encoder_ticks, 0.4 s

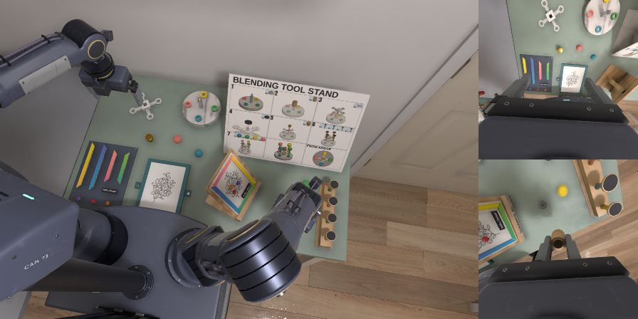R joints 43 -5 -3 136 -24 37 -5, 207 -389 143, 0 -1 -100, -39 -92 1, 28. L joints -22 18 0 94 -19 76 28, 425 132 311, 0 0 -100, 0 -100 0, 110. Torso joints 542. Base. Camera -9 -276 1105, 36 6 -93, 17 -99 0
2533,1993,2015,3591,1770,2465,1995,28,1792,2254,2043,3119,1832,2918,2366,110,542,0,0,2048

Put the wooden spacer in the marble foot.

2421,1983,2156,3533,1783,2610,2161,22,1792,2253,2043,3119,1832,2917,2366,110,542,0,0,2048
